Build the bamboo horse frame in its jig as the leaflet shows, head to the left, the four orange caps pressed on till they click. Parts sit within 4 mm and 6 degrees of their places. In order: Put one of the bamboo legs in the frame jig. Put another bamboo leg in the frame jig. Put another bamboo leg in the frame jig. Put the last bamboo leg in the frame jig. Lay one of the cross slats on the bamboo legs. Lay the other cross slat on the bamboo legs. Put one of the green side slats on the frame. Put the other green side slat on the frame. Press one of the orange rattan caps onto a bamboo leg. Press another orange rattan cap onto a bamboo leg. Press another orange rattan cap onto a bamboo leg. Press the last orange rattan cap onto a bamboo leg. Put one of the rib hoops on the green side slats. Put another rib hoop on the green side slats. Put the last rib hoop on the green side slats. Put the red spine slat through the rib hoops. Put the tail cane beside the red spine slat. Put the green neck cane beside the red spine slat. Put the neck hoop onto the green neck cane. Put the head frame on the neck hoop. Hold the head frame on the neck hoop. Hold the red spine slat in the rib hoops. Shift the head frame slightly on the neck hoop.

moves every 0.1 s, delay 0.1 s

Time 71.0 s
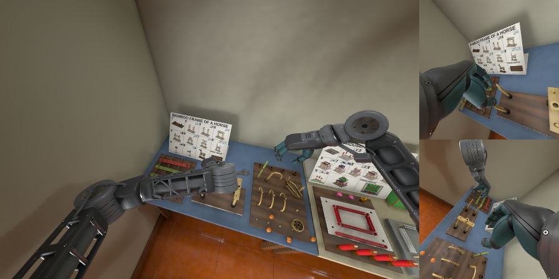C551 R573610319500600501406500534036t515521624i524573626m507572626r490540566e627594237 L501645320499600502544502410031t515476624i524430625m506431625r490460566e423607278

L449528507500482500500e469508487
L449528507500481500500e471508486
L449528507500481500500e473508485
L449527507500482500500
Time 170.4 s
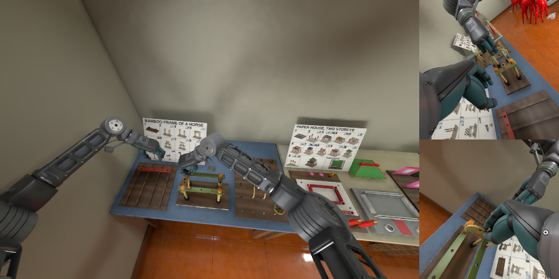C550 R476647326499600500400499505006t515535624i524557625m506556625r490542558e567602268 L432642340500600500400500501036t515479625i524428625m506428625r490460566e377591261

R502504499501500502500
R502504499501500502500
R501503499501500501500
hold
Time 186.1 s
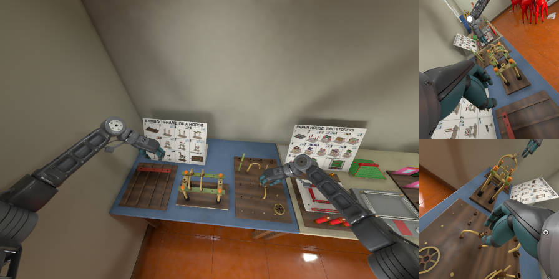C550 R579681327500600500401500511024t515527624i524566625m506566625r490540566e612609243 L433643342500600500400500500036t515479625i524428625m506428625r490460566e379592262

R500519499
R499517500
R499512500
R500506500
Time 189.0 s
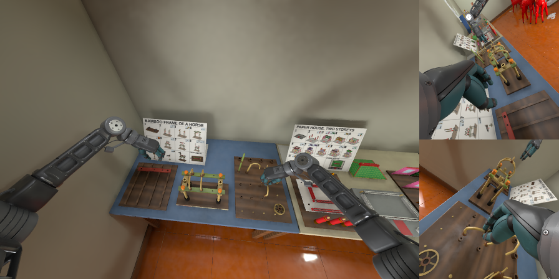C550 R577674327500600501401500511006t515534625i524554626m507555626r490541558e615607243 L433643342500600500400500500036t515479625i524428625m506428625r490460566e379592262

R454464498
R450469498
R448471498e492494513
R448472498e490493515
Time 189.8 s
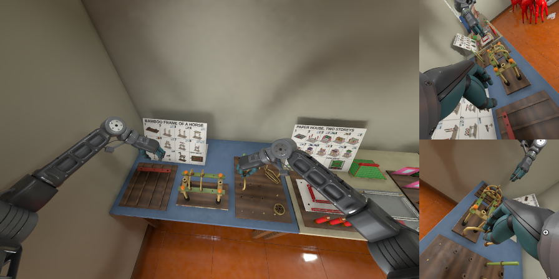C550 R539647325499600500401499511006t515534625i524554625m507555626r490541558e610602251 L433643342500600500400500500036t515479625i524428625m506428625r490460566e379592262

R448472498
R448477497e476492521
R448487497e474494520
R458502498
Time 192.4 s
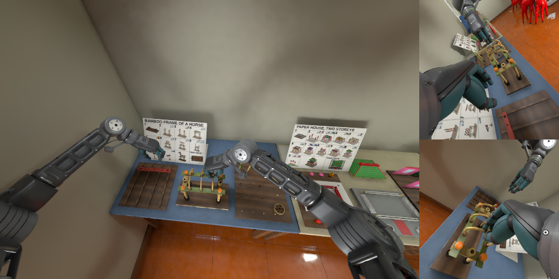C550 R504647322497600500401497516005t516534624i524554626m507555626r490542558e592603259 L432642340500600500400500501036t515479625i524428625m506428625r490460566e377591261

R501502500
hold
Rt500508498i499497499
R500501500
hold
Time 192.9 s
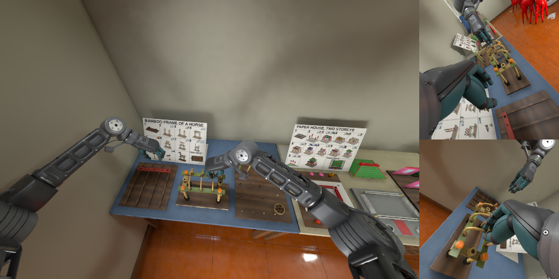C550 R504648322496600500401496515005t516534624i524554626m507555626r490542558e592604259 L432642340500600500400500501036t515479625i524428625m506428625r490460566e377591261

hold
Rt500506498i499497499m500497498
R500500500t500502500i500499500m500499500
Rt500499500i500501500m500501500
Rt500497500i500503500m500503500
Rt500495500i500506500m500505500
Rt500491500i500512500m500512500r500499503
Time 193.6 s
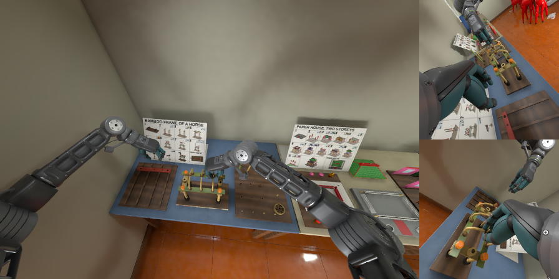C550 R504648322496600500401496515010t515532625i524556626m507557626r490542558e592604259 L432642340500600500400500501036t515479625i524428625m506428625r490460566e377591261

Rt500495500m500509500r500499505
Rt500498500i500506500r500499505
Rt500501500m500501500r500499505
hold
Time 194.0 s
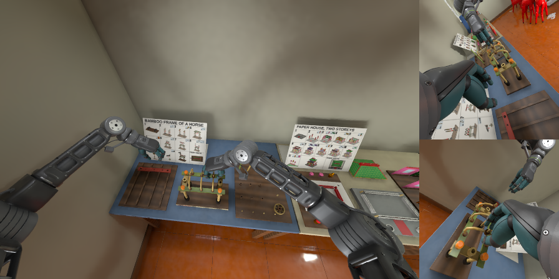C550 R504648322496600500401496515026t515526625i524567626m507567626r490541563e592605259 L432642340500600500400500501036t515479625i524428625m506428625r490460566e377591261

R500498500t500501500 L499501500500499500500
R500492500 L497505502500495500500
R501484500 L494510505500490500500
R505473499500501500500 L490517508500483500500
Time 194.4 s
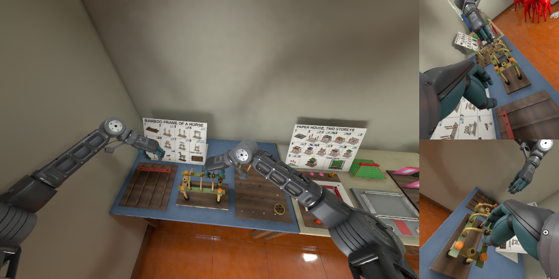C550 R504646322496600500401496515025t515527625i524567626m507567626r490540566e592604259 L431643341500600500400500496036t515479625i524428625m506428625r490460566e377591260

R513467498500503500500t500495500i499505500m500505500e515483499 L486522511501477500500
R528477494500509499500t500494500i499506500 L484526512501473500500
R543494490499515498500 L483527512501472500500
R551506487499518498500 L484529512500472499500
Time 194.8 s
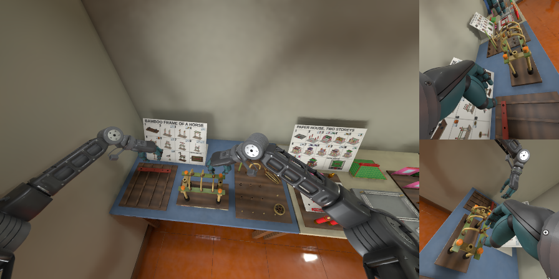C550 R513637322497600501403497523033t515523625i523571626m507571626r490540566e600600260 L426653347500600500407500464036t515479625i524428625m506428625r490460566e375594258

R553509487499518499500 L483529512500471499500
R551509489499517499500 L483528513501471500500
R548508490499515499500 L484527513501471500500e498501498
R539507491499512499500 L484528513501472500500
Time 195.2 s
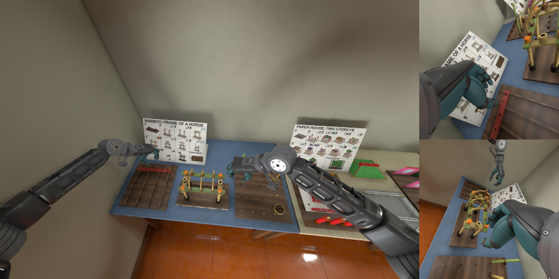C550 R536641317499600500412499548036t515521625i523572626m507572626r490540566e619599243 L419666352501600500432500427036t515479625i524428625m506428625r490460566e373596254

R530506493500510499500 L483527514501472500500
R518504496500506499500 L484528512500471500500
R511502498500504500500 L486528511500471500500
R505501499 L488530510500471501500
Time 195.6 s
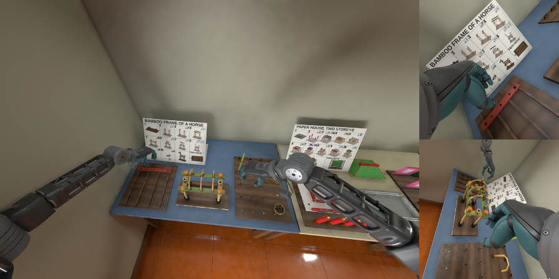C550 R544643315500600500417500556036t515521625i523572626m507572626r490540566e624597236 L413676357501600500461500408036t515479625i524428625m506428625r490460566e374598255

R504500499 L489530509501473501500
L491535507500481500500
L491539506500491500500
L494537505500497501500
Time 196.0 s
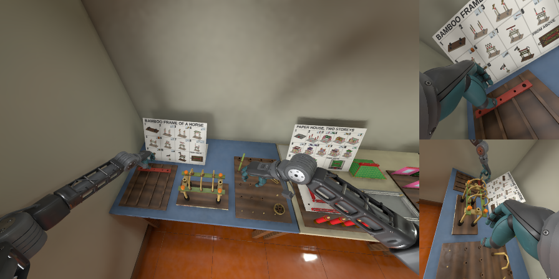C550 R546643314499600500418500557036t515521625i523572626m507572626r490540566e625597235 L409689360501600500492500400036t515479625i524428625m506428625r490460566e379603257

L497530503
L499520501
L499512500
L499506500
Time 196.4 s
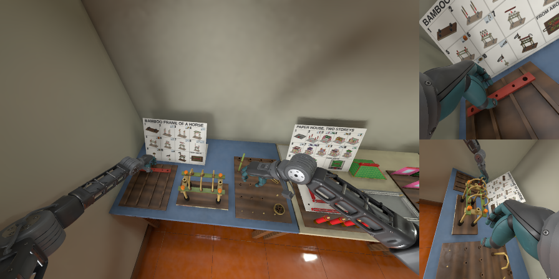C550 R546643314500600500418500557036t515521625i523572626m507572626r490540566e625597235 L408700361500600500493500400036t515479625i524428625m506428625r490460566e386609260

hold
L500501500
hold
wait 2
L501507500501500499500
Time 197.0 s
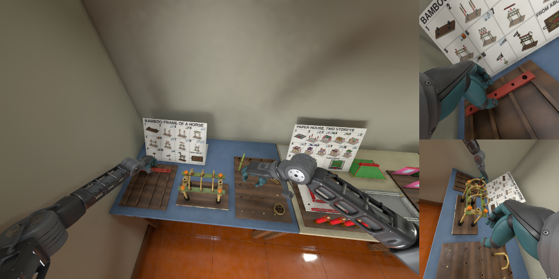C550 R546643314500600500418500557036t515521625i523572626m507572626r490540566e625597235 L408701361500600500493500400036t515479625i524428625m506428625r490460566e387610260

L502514500
L502518499
L501515500
L500509500
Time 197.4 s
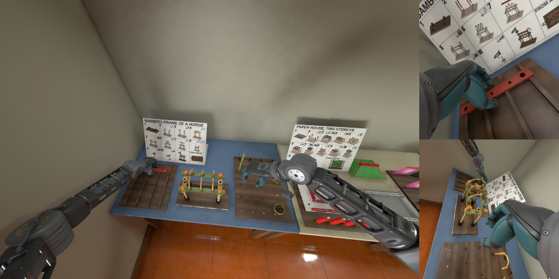C550 R546643314500600500418500557036t515521625i523572626m507572626r490540566e625597235 L408706361501600501493501400036t515479625i524428625m506428625r490460566e389612260

L500504500
hold
Lt500493500i500505500m500505500
hold
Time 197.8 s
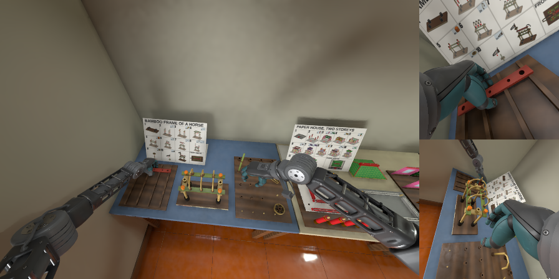C550 R546643314500600500418500557036t515521625i523572626m507572626r490540566e625597235 L408708361501600501493501400035t515478625i524428625m506428625r490460566e391614261

Li500505500m500505500
Lt500494500i500505500m500505500
Lt500495500i500505500m500505500
Lt500495500i500505500m500505500
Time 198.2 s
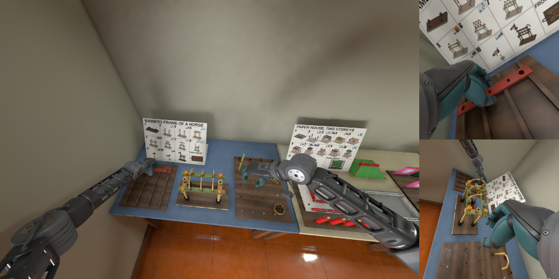C550 R546643314500600500418500557036t515521625i523572626m507572626r490540566e625597235 L408708361501600501493501400022t515471625i524434625m506434625r490460566e391614261

Lt500497499i499501500m500501500
Lt501492497i499503499m500503498r500499498
Li499502499r500500497
Lt501491498i500505499m500505499
Lm500505499r500500497
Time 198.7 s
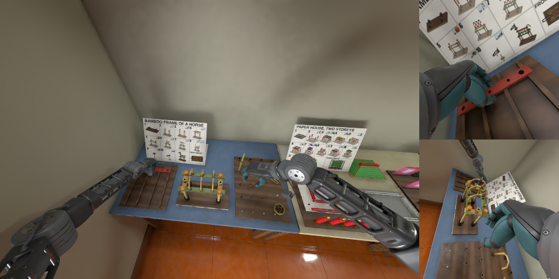C550 R546643314500600500418500557036t515521625i523572626m507572626r490540566e625597235 L408708361501600501493501400020t515470624i524435626m506435625r490459564e391614261

hold
Lr500500497
hold
L500495500t500491498r500499498e496494501
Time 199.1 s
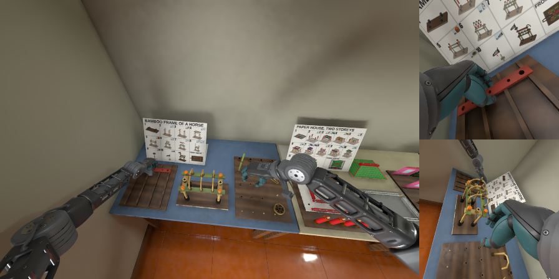C550 R546643314500600500418500557036t515521625i523572626m507572626r490540566e625597235 L408708361501600501493501400020t515470625i524435626m507435626r490460561e391614261

L500487500
L501473501
L504460500r499499499
L511451499
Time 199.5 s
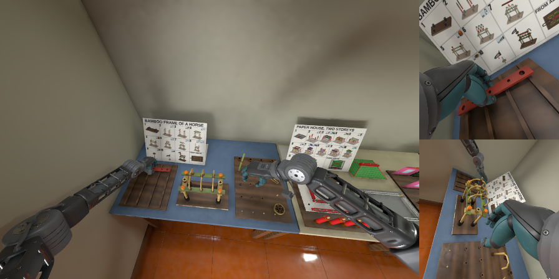C550 R546643314499600500418500557036t515521625i523572626m507572626r490540566e625597235 L409703361501600501493501400020t515470625i524436626m507435626r490459559e387610260

L519448497
L529451495
L537455494
L544462493e498489504
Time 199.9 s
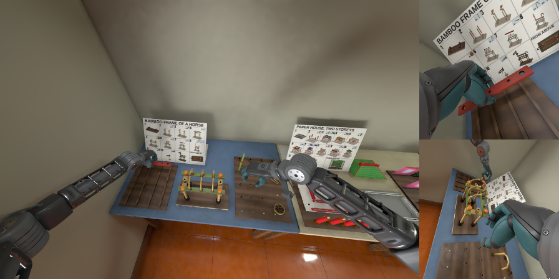C550 R546643314499600500418500557036t515521625i523572626m507572626r490540566e625597235 L416683360501600501493501400020t515470625i524436626m507435626r489458558e379603257

L548467493499501500500e504492509
L550472491e507495510
R500500500 L551473489
L551472486
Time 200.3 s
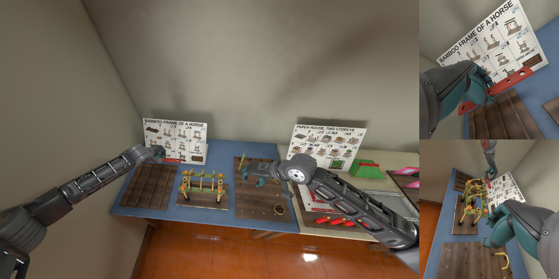C550 R546643314500600500418500557036t515521625i523572626m507572626r490540566e625597235 L436667356501600501492501400020t515470625i524436626m507435626r489458558e381600261

L549472483500501500500
L548472480
L546472477
L545472474t502491498e512496512
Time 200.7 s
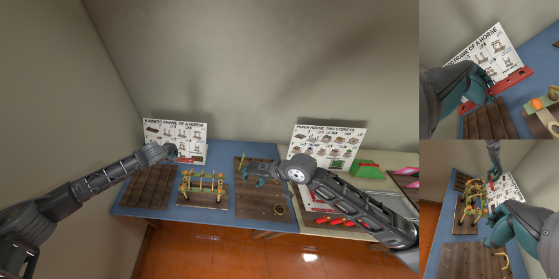C550 R544642312500600500418500558036t515521625i523572626m507572626r490540566e623596233 L455655348501600501491501400020t515470625i524436626m507435626r489458558e384599263

L543473471499501500500e512495512
L542473469e514496512
L541473467e516498512
L540474467e518498513
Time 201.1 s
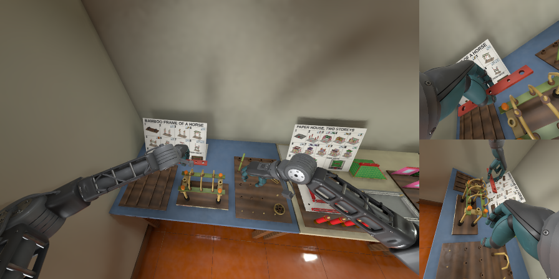C550 R544642312500600500418500558036t515521625i523572626m507572626r490540566e623596233 L470645337500600500491500400020t516471625i524436626m507436626r489458558e388598267

L539477467e521499514
L533488472
L523505481499501500500
L512516490
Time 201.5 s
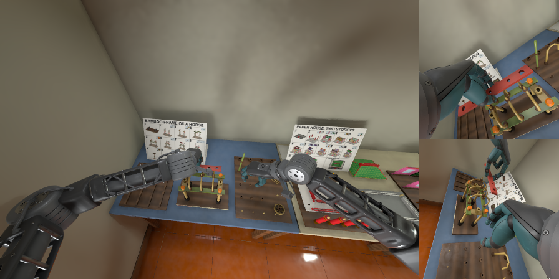C550 R546643314500600500418500557036t515521625i523572626m507572626r490540566e625597235 L488638325500600500491500400020t516471625i524436626m507436626r489458558e398599274

L504515495
L501508499
L500505500
hold
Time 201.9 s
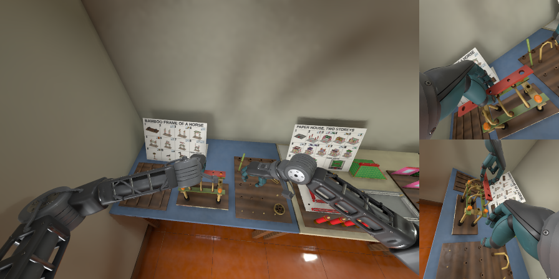C550 R546643314500600500418500557036t515521625i523572626m507572626r490540566e625597235 L490642323500600500490500400020t516471625i524436626m507436626r489458558e399601273

L500501500
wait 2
L500501500
L501503500501500500500
L502504499
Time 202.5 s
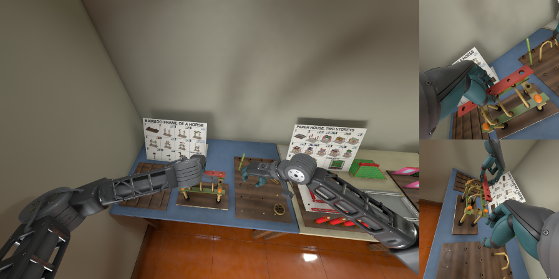C550 R546643314500600500418500557036t515521625i523572626m507572626r490540566e625597235 L490643323501600500490500401020t516471625i524436626m507436626r489458558e399602273

L502504499501500500500
L501504500t500492498
L500504500
L500504500
